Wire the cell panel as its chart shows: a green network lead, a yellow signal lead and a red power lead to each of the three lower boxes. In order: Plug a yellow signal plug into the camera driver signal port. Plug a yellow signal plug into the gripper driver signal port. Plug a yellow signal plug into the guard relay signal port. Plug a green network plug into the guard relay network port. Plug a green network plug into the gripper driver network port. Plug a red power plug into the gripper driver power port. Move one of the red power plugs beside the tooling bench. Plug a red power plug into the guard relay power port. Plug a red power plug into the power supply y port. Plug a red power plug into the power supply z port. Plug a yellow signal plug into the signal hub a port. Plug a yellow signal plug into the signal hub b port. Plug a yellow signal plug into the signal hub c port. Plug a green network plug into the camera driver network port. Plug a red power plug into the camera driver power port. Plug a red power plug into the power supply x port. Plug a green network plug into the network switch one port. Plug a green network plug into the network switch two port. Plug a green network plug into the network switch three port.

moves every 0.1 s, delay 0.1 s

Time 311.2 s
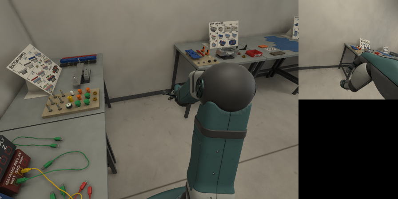C541 R548641410473587542550475583016t515525624i515569626m506543574e544542300 E489542

E661508
E663508
E655508
E639507
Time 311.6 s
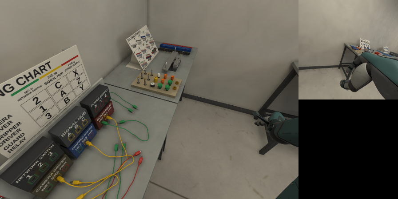C543 R651640344505587549591475534016t515525624i515569626m506543574e580542260 E527544

E614506
E582505
E548503
hold
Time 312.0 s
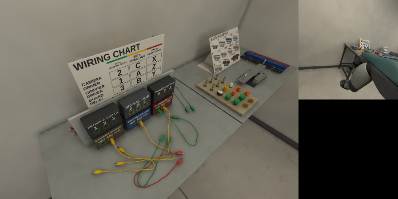C545 R688640264527587542596475489016t515525624i515569626m506543574e586541222 E555546

hold
hold
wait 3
B500500499
B500500491
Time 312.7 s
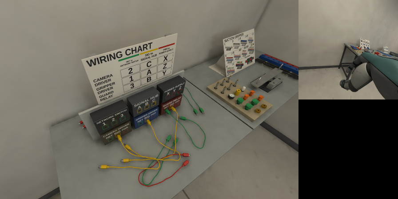C545 R689640255529587540596475484016t515525624i515569626m506543574e585541218 E557546

B500500478
R500500499 B500500462
R501500499 B500500449
R501500499 B500500438
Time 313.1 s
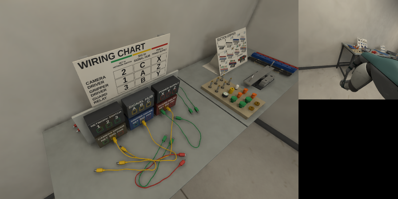C545 R689640255529587540596475484016t515525624i515569626m506543574e585541218 E557546

B500500430
R500500499 B500500425
B500500423
B500500426
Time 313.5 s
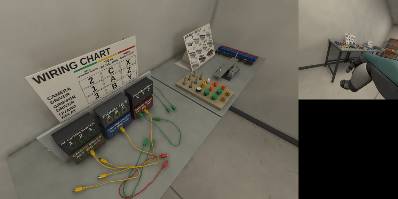C545 R689640254529587540596475484016t515525624i515569626m506543574e586541218 E557546

B500500431
B500500441
B500500451
R500500500 B500500465
